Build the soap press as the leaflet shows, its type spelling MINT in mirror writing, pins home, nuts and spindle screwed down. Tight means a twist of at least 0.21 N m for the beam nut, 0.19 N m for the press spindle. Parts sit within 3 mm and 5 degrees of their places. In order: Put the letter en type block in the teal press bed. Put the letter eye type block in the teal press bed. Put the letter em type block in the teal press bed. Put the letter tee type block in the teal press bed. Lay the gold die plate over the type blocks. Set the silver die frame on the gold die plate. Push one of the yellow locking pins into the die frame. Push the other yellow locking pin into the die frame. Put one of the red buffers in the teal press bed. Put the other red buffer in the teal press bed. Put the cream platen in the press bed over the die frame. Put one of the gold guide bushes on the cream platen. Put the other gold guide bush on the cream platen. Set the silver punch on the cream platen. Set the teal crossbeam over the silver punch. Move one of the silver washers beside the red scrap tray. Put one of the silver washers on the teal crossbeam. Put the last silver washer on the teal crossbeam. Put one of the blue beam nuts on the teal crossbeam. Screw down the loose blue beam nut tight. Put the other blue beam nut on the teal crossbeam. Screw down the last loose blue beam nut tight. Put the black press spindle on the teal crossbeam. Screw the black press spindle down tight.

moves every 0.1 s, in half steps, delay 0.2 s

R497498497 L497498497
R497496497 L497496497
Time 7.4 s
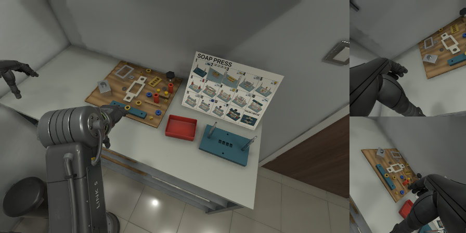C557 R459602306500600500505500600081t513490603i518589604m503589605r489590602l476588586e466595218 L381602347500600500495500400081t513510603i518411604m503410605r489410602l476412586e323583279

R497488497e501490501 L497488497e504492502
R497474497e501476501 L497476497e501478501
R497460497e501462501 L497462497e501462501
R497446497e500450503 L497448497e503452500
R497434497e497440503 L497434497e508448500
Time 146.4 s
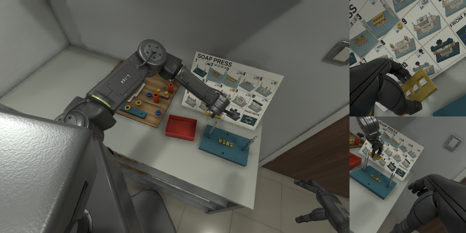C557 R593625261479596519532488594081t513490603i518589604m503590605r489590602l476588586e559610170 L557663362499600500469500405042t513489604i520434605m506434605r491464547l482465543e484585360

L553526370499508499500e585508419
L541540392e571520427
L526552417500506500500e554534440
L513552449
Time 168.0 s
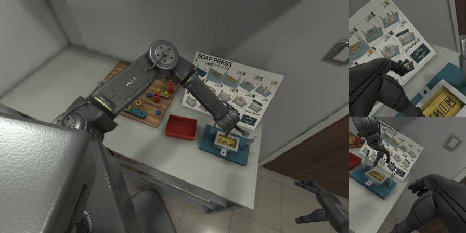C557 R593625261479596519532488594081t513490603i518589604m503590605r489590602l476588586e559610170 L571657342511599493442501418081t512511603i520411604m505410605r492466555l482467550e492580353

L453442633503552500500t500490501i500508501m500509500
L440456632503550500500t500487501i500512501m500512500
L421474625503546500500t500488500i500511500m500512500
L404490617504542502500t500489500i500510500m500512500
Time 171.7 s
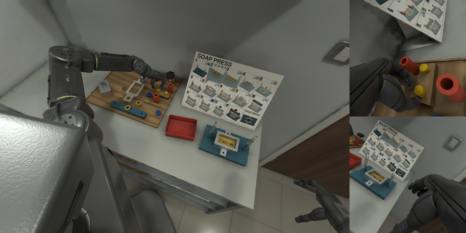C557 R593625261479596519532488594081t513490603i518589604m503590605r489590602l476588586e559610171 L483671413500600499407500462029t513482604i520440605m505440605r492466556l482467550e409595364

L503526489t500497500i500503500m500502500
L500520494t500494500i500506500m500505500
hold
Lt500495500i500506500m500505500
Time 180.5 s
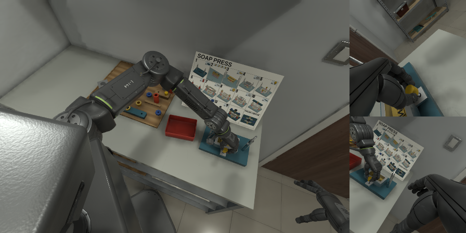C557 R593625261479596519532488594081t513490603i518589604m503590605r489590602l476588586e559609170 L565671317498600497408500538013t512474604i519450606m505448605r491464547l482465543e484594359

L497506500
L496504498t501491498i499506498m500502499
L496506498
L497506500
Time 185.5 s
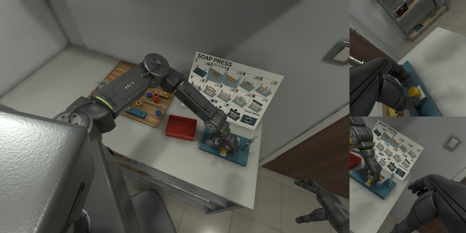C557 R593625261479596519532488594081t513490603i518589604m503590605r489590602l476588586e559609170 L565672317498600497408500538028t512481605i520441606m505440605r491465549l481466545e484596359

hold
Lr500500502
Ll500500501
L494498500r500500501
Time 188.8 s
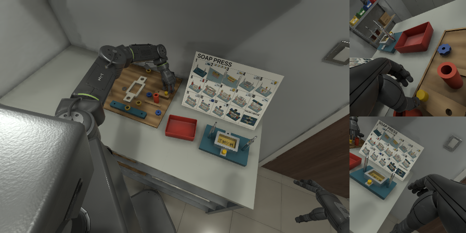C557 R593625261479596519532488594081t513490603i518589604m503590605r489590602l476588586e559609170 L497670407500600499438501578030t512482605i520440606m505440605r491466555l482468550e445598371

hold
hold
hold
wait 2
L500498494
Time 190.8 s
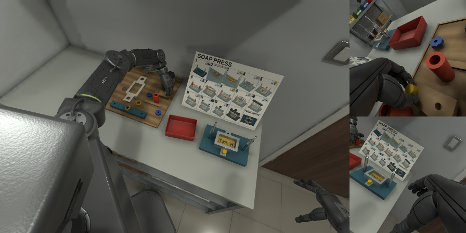C557 R593625261479596519532488594081t513490603i518589604m503590605r489590602l476588586e559609170 L496677407500600500439500579016t513475605i520447606m505446605r491466555l482468550e448603371

Lt501494498i499503499m500502499
Lt501489497i499505498m500503498r500500498l501499499
Ll501499498
Lr500500497
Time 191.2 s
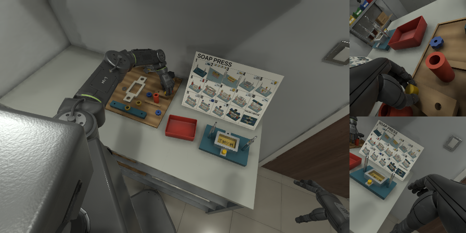C557 R593625261479596519532488594081t513490603i518589604m503590605r489590602l476588586e559609170 L496677407500600500439500579014t512475605i520449606m505448606r491466555l482468550e448603371

L500496497l500500498
L500488497m500504498r500500498l500500498
L499478496
L497466497r500500498l501499498
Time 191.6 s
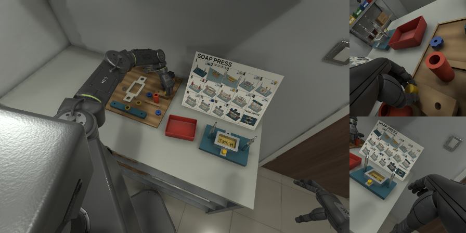C557 R593625261479596519532488594081t513490603i518589604m503590605r489590602l476588586e559609170 L496677407500600500439500579013t512474605i521449606m505448605r491466552l482467547e448603371

L500460494500498500500
L506460489500494500500t502491497r500500498l500500498
L515466481500490500500
L522474474500488500500
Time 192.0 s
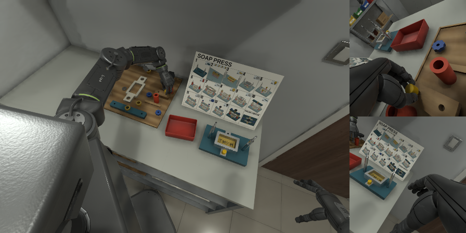C557 R593625261479596519532488594081t513490603i518589604m503590605r489590602l476588586e559609170 L496672407500600500439500579013t512474605i521449606m505448605r492466550l482466545e445600371

L526478470499486499500r500499499l500499499
L528482468499486499500
L533482465499486499500
L541482456500482500500e483480500
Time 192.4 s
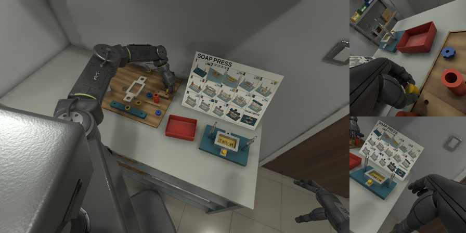C557 R593625261479596519532488594081t513490603i518589604m503590605r489590602l476588586e559609170 L499668403500600500434500575013t513474604i521449606m505448605r492466549l482466544e441597372

L554478443500478500500t501491498i498506498r500499499e487476501
L571474427500472500500
L584470414500466500500
L596470406499462499500t501489497r500499499
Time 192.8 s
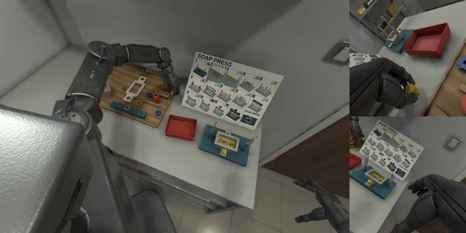C557 R593625261479596519532488594081t513490603i518589604m503590605r489590602l476588586e559609170 L506665397499600500427499568013t513474604i520449606m505448605r492465548l482465543e438594372

L603470402500460497500t502487496i499507497m500505498
L608474402500458497500
L614478405500458497500e558474500
L620486411500458497500i499507498e582470499
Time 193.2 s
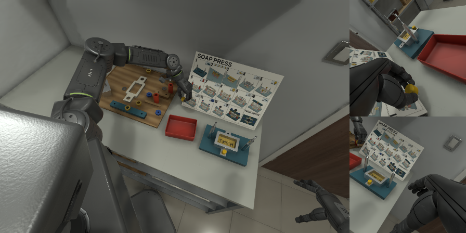C557 R593625261479596519532488594081t513490603i518589604m503590605r489590602l476588586e559609170 L521661383499600500415499552013t513474604i520449605m505448605r492464547l482465543e438591372

L621496415500460497500e598474495
L621504418500466497500
L619510417500472497500e621492482
L619518417500478497500e624500473
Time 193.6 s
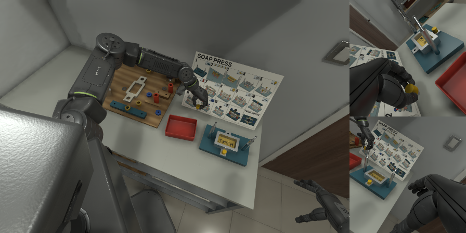C557 R593625261479596519532488594081t513490603i518589604m503590605r489590602l476588586e559609170 L539660369499600500405499532013t513474604i520449605m505448605r492464547l482465543e448587372

L619522414500482497500
L618524412500486497500
L612524412501488499500
L598524423501490499500
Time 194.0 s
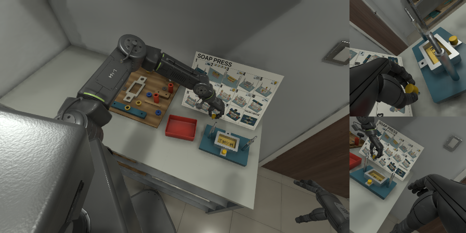C557 R593625261479596519532488594081t513490603i518589604m503590605r489590602l476588586e559609170 L557663357499600500402499520013t513474604i521449605m505448605r492464547l482465543e466586368

L581526437501490499500
L555528456
L532528475
hold
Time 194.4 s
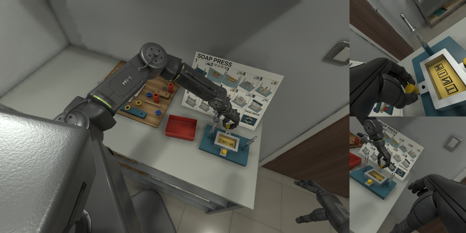C557 R593625261479596519532488594081t513490603i518589604m503590605r489590602l476588586e559609170 L573666345499600500401499514013t513474604i521449605m505448605r492464547l482465543e483587360

hold
L499504499
hold
hold
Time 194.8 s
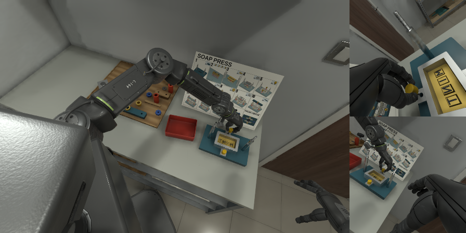C557 R593625261479596519532488594081t513490603i518589604m503590605r489590602l476588586e559609170 L576669343500600500401500513013t513474604i521449605m505448605r492464547l482465543e488589357

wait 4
L496498501
hold
hold
hold
L496500498
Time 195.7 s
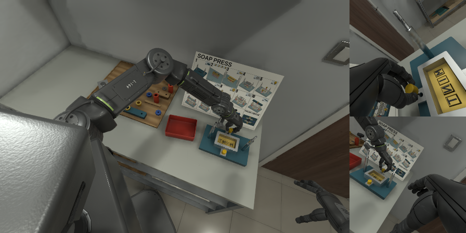C557 R593625261479596519532488594081t513490603i518589604m503590605r489590602l476588586e559609170 L576670343500600500401500513013t513474604i521449605m505448605r492464547l482465543e488590357

L494502500497498500500
L494506500496498501500
L494506500
L496506498
L496506498
L497506497
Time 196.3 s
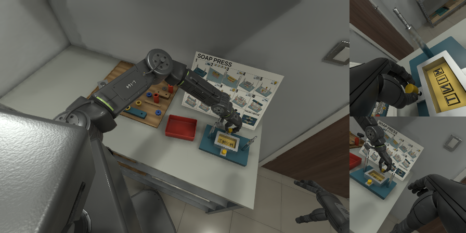C557 R593625261479596519532488594081t513490603i518589604m503590605r489590602l476588586e559609170 L575671343499600499401499512013t513474604i521449605m505448605r492464547l482465543e487591358

L499506499
L499506499
L497506500
L497506500
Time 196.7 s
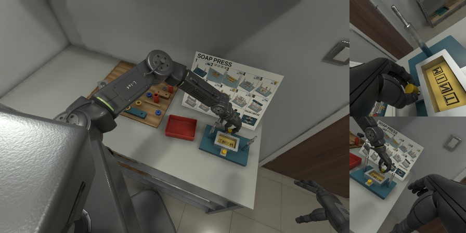C557 R593625261479596519532488594081t513490603i518589604m503590605r489590602l476588586e559609170 L575672343499600499401499512013t513474604i521449605m505448605r492464547l482465543e488591357

L497506500
L497506500
L497506500
L496506498t500489497m500504499
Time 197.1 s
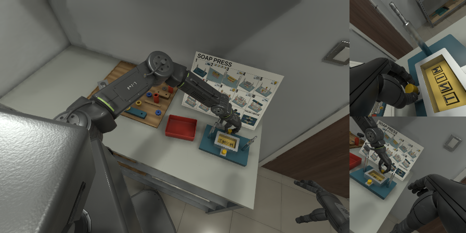C557 R593625261479596519532488594081t513490603i518589604m503590605r489590602l476588586e559609170 L575673343499600498401499513012t513473604i521449605m505448605r492464547l482465543e488592357

L496506498t500488497
L497498500
L497498500t501488496m499505498
Lt502488496
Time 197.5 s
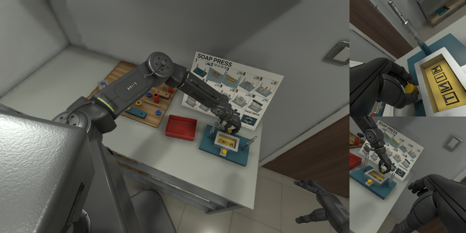C557 R593625261479596519532488594081t513490603i518589604m503590605r489590602l476588586e559609170 L575674343499600498401500512013t512473604i521449605m506448605r492464547l482465543e488593357

hold
hold
hold
hold
L496500498t502487496i498508497m500506498
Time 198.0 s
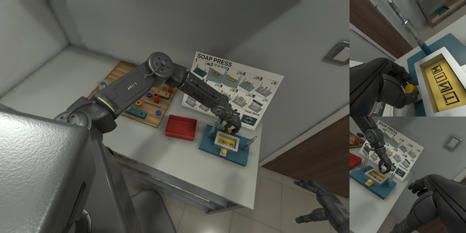C557 R593625261479596519532488594081t513490603i518589604m503590605r489590602l476588586e559609170 L575674343499600498401499513012t512473604i521449605m505448605r492464547l482465543e488593357

L496504498
L497508497
L497512497
L496516498
L496516498
L496516498
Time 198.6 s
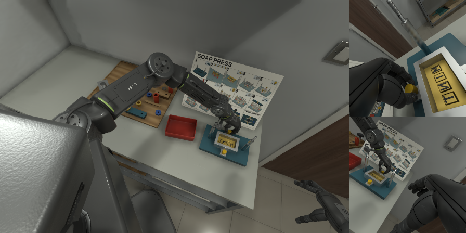C557 R593625261479596519532488594081t513490603i518589604m503590605r489590602l476588586e559609170 L575674343499600499401499512012t512473604i520449605m505448605r492464547l482465543e488593357

L496518498
L496520498
L497522500
L496516501
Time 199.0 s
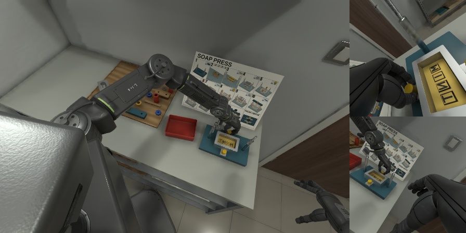C557 R593625261479596519532488594081t513490603i518589604m503590605r489590602l476588586e559609170 L575676343500600499401500512012t512473604i520449605m505448605r492464547l482465543e489595357

L494506500
L493502501
L493498501
L494494503
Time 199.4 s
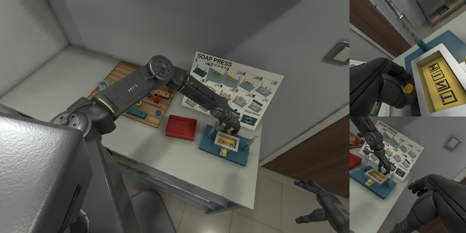C557 R593625261479596519532488594081t513490603i518589604m503590605r489590602l476588586e559609170 L575677343500600499401500512012t512473604i520449605m504448605r492464547l482465543e489595356

L494490503
hold
hold
hold
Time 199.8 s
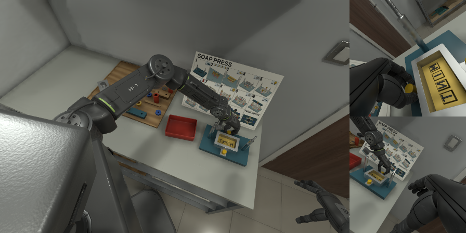C557 R594625261479596519532488594081t513490603i518589604m503590605r489590602l476588586e559609170 L575676343499600499401499513012t512473604i520449605m504448605r492464547l482465543e488595357

L497492500t501491497i499506498m500504498
L497490500t500498500i500501500m500501500
Lt500501500i500499500m500499500
L497488497t500501500i500499500m500499500
L497488497t500502500i500498500m500498500
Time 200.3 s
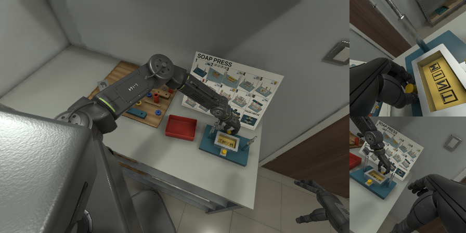C557 R593625261479596519532488594081t513490603i518589604m503590605r489590602l476588586e559609170 L575676343499600499401499513013t513473605i521448606m505447606r492464547l482465543e488595357

L497484497t500503500i500498500m500497500
L497478500t500506500i499494500m500494500r500500501l500500501
L496472498t500506500r500501504l500501503
L496476498r500501503
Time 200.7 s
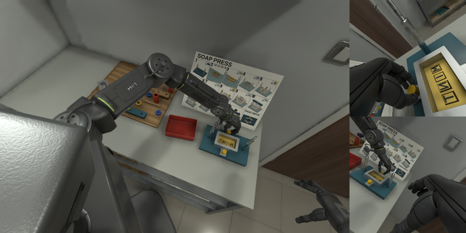C557 R593625261479596519532488594081t513490603i518589604m503590605r489590602l476588586e559609170 L575674343499600499401499512018t512476605i521445606m505445606r492464547l482465543e488594357

Lr500501505l501501505
Lm501500500
Lr500500503
L497498500r500500502
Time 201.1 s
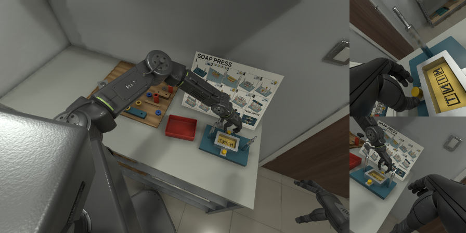C557 R593625261479596519532488594081t513490603i518589604m503590605r489590602l476588586e559609170 L575671343499600499401499512029t512481605i520440606m505440606r492465551l482467547e487592358

Ll500500501
L494498503
L479488509497496500500r500501501
Re501502504 L460478522494494500500e466482522
L430470539490490501500e434476538
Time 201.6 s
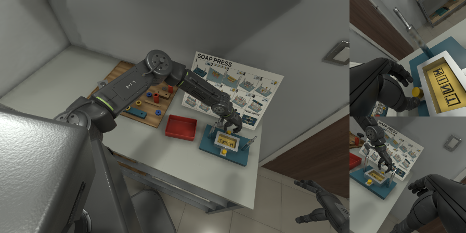C557 R593625261479596519532488594081t513490603i518589604m503590605r489590602l476588586e559609170 L575670343499600499401499512029t512482605i520440606m506440606r492465555l482467550e487592358

L402468557487486501500e405474549
L380474568484484501500e380486554
L368480576483482500500t500501500i500498500m500498500e363494550
L362486579480480500500t500506500i500493500m500493500e355504542
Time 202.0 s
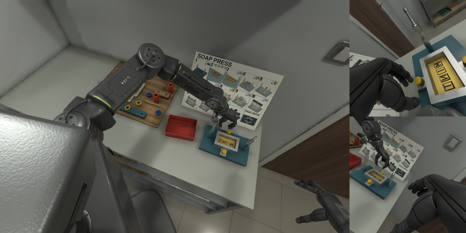C557 R593625261479596519532488594081t513490603i518589604m503590605r489590602l476588586e559609170 L567667348499600495400499508029t512482605i520440606m506440606r492466555l482467550e479588363

L361490580480476500500e355508530
L362496582480474500500
L364500580480470500500
L364504577479468498500
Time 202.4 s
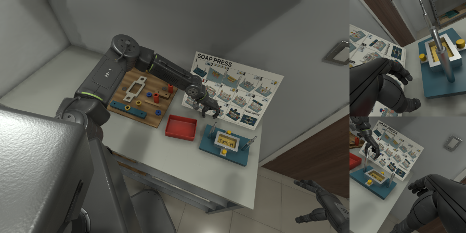C557 R593625261479596519532488594081t513490603i518589604m503590605r489590602l476588586e559609170 L547664360501599485400500497039t512486605i520435606m506435606r492466555l482467550e457587371

L361506574479466498500
L360504573480464497500
L361502572482462495500
L361500572482462495500
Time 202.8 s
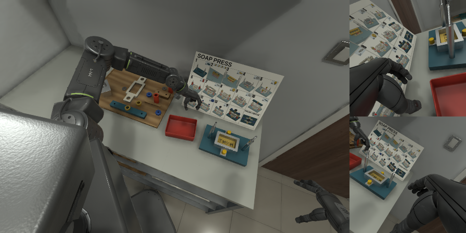C557 R593625261479596519532488594081t513490603i518589604m503590605r489590602l476588586e559609170 L526665373505597475402500481042t512487605i520433606m506433606r492466555l482467550e434591371

L361498572483464494500
L361498572486464494500
L363496567486466494500
L375496561489468494500e422514453
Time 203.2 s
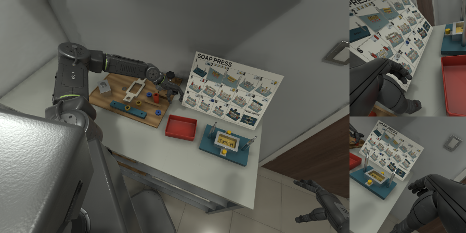C557 R593625261479596519532488594081t513490603i518589604m503590605r489590602l476588586e559609171 L505665384514594467408500461042t512487605i520433606m506433606r492466555l482467550e414594366

L391498551489472494500
L420502538492478494500
L443506527493482496500
L466506513
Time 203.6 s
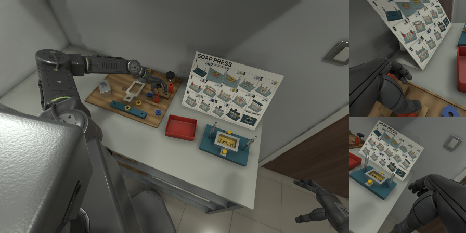C557 R593625261479596519532488594081t513490603i518589604m503590605r489590602l476588586e559609171 L486664395523591464416500446042t512487605i520433606m506433606r492466555l482467550e400595359

hold
hold
hold
hold
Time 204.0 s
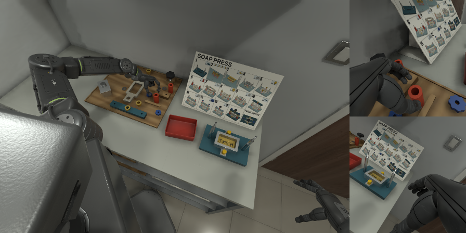C557 R593625261479596519532488594081t513490603i518589604m503590605r489590602l476588586e559609171 L479665398528589463420500439042t512487605i520433606m506433606r492466555l482467550e397597357

L499498499
L501500499
L507508496
L514516492503500500500
L514524492
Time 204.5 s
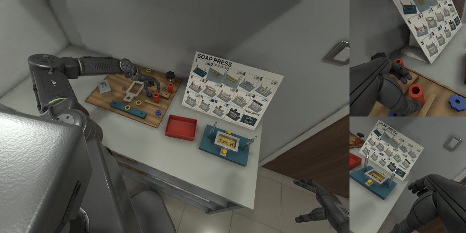C557 R593625261479596519532488594081t513490603i518589604m503590605r489590602l476588586e559609171 L479665398527589463421500439042t512487605i520433606m506433606r492466555l482467550e397597356

L510528493
L504528496
L501522499t500496500i500503500m500504500
L499516499t500490500i500509500m500509500
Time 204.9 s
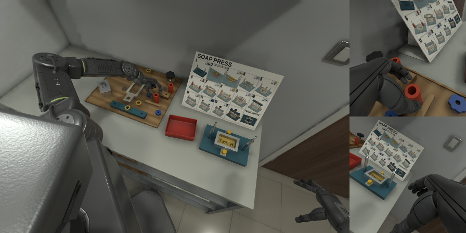C557 R593625261479596519532488594081t513490603i518589604m503590605r489590602l476588586e559609171 L481669398527589464420500439042t512487605i520433606m506433606r492466555l482467550e399597358

L499510499t500487500i500513500m500513500
Lt500496499i500503499m500503499
Lt501489497i499505498m500505497r500500499l500500499
Lt502481494i499508497m499508496r500500497l500500498
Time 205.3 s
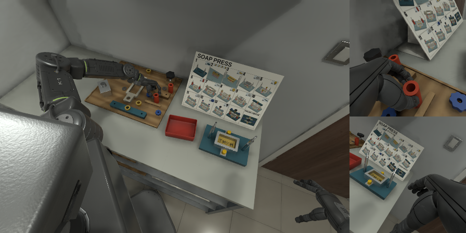C557 R593625261479596519532488594081t513490603i518589604m503590605r489590602l476588586e559609171 L481672398528589464421500439025t512480605i520442606m506442606r492466555l482467550e400597359

Lt502478493i499511497m499511496
Lr500500497l501500498
Ll501500498
Lr500500498
Lr500500498l500500498
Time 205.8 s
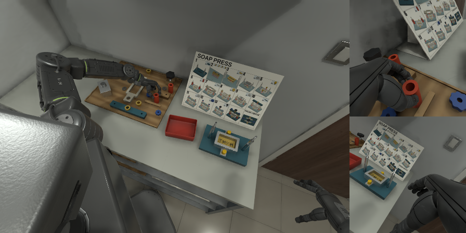C557 R593625261479596519532488594081t513490603i518589604m503590605r489590602l476588586e559609171 L481672398527589464421500439023t513477604i520442605m505442605r492466552l482467547e400597359

L500498497
L502498496m500510497r500500498l500500498
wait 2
Lr500499499l500499499
hold
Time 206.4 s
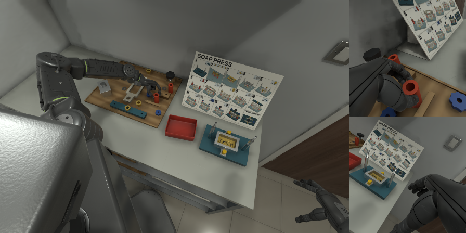C557 R593625261479596519532488594081t513490603i518589604m503590605r489590602l476588586e559609171 L481672398527589465421500439023t513477604i520442605m505442605r492467549l482467544e400597359

hold
L502488496
L507478493t501480493r499499499l500499499
L526468484500502500500
L544462474500504500500
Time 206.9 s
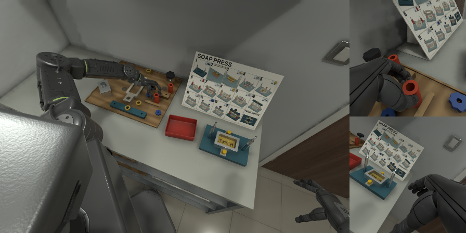C557 R593625261479596519532488594081t513490603i518589604m503590605r489590602l476588586e559609171 L482672397527589465421500439023t513477604i520442605m505442605r492466548l482466544e400597359

L565460463500506500500
L579458458500506500500
L593454447500508500500
L606450437500508500500
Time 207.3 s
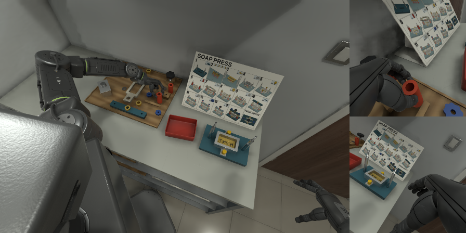C557 R593625261479596519532488594081t513490603i518589604m503590605r489590602l476588586e559609171 L487667394527589464420500441023t512477604i520442605m505442605r491465547l482465543e401595360

L615448429499510499500
L618446426500508497500
L619444425500508497500
L618444424501506499500
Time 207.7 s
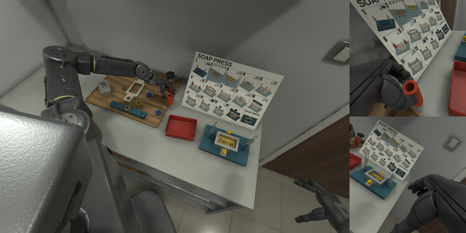C557 R593625261479596519532488594081t513490603i518589604m503590605r489590602l476588586e559609171 L502660386525589463417499444022t512477604i520442605m505442605r491465547l482465543e408594364

L616444422500506500500e587484533
L615444418e594480529
L612446418e600474521
L611448416
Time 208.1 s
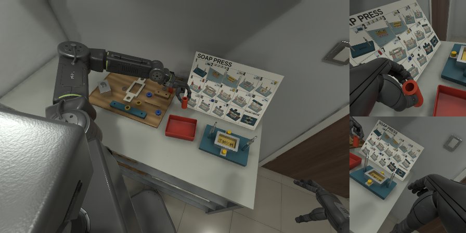C557 R593625261479596519532488594081t513490603i518589604m503590605r489590602l476588586e559609171 L521652374523589462415500447022t512477604i520442605m505442605r491465547l482465543e419592368

L608448416
L608446413
L608446413501498499500
L611448414501496499500e623470493
